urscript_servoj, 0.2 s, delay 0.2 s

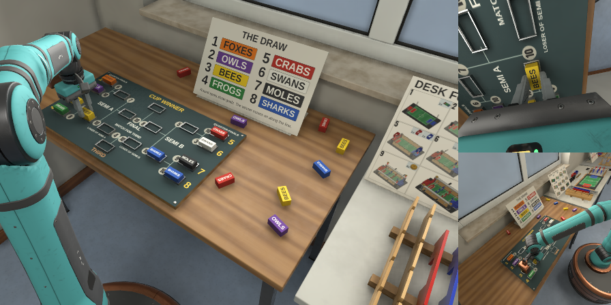R joints -60 8 103 0 69 -41, 388 567 844, 0 0 -100, -98 -19 0, 23. Camera 108 -400 1556, 49 51 -71, 72 -69 0
servoj([-1.0467, 0.1345, 1.8007, 0.0021, 1.2075, -0.7118])
rq_move(202)

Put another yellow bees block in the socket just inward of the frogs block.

servoj([-1.0467, 0.1388, 1.8105, 0.0028, 1.1923, -0.7118])
rq_move(255)
